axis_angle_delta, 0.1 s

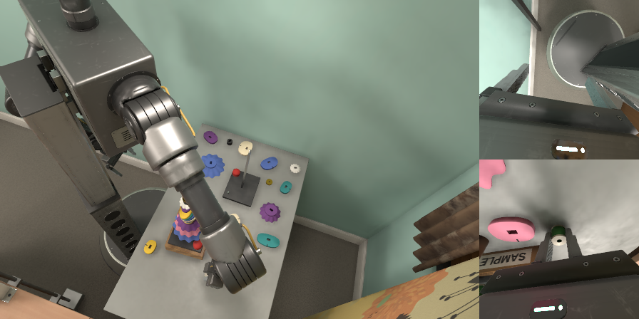R 65 -495 759, -23 25 -94, -74 -68 0, 25. L 43 164 671, 30 -22 -93, -86 -48 -16, 110. Base. Camera -82 -695 1967, 38 38 -84, 80 -60 9

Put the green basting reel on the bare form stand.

right position: 0.0 0.0 0.0; rotation: -0.83 0.56 0.02 0.3; gripper: 2.0
left position: 0.0 0.0 0.0
base: 0.0 0.0 0.0
